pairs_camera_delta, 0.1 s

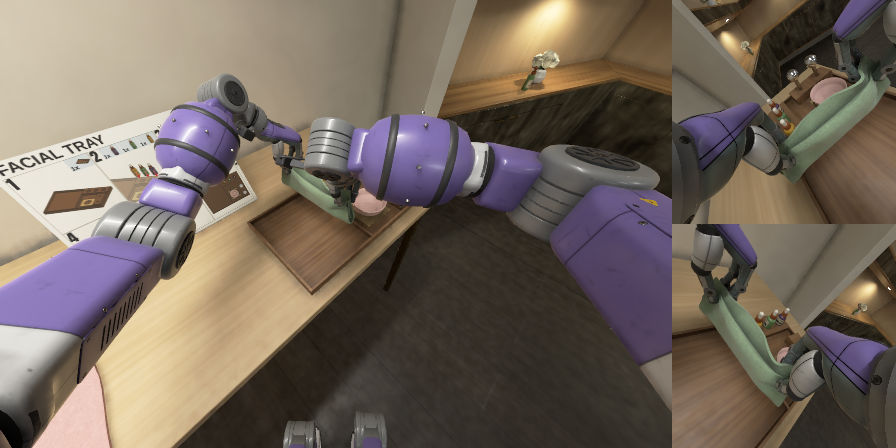R 11 -59 531, -1 63 77, 31 -73 60, 5, tips 14 38 122, 21 57 124, 4 60 124, -12 55 122. L -122 -152 608, 0 64 77, -81 45 -38, 3, tips 18 -36 124, 21 -55 126, 4 -54 125, -13 -49 122. Base. Head 3 51. Camera 520, 0 -63 -77

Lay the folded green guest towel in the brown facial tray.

R: position x=+0 y=+0 z=+0 rotation rx=+0.0 ry=+0.1 rz=+0.0 grip=-5 thumb thumb_x=+2 thumb_y=+6 thumb_z=-2 index index_x=+0 index_y=-4 index_z=-1 middle middle_x=+0 middle_y=+0 middle_z=+0 ring ring_x=+0 ring_y=+0 ring_z=+0 | L: position x=+0 y=+0 z=+0 rotation rx=+0.1 ry=+0.1 rz=+0.0 grip=-3 thumb thumb_x=-2 thumb_y=-11 thumb_z=-4 index index_x=+0 index_y=+8 index_z=-3 middle middle_x=+0 middle_y=+1 middle_z=-1 ring ring_x=+0 ring_y=+0 ring_z=+0 | base forward=+5 left=+3 turn_left=-3.3
